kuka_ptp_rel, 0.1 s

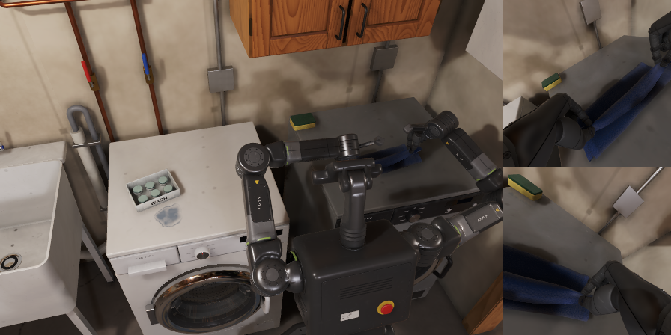R joints 108 80 -63 107 -103 86 -147, 520 -436 64, 0 0 -100, 99 -16 0, 0, tips 15 37 125, 17 52 126, 7 44 70, -10 40 62, -21 39 56. L joints 133 0 -92 93 79 -71 95, 490 -186 63, -5 -26 -97, -99 16 0, 0, tips 17 -40 123, 16 -57 124, 7 -45 62, -10 -43 56, -22 -42 51. Torso joints 104. Camera -442 386 1081, 69 -15 -70, -23 -97 -1

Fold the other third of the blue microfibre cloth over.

R: PTP_REL {A1 1.80, A2 -0.52, A3 -3.53, A4 -0.76, A5 -0.38, A6 -1.78, A7 0.33}
R: GRIP(0.5)
R: SET_middle({middle_x 0.2, middle_y 0.0, middle_z -1.8})
R: SET_ring({ring_x 0.0, ring_y -0.1, ring_z -1.2})
L: PTP_REL {A1 -0.82, A2 0.12, A3 -0.68, A4 -0.63, A5 -0.70, A6 0.81, A7 -0.57}
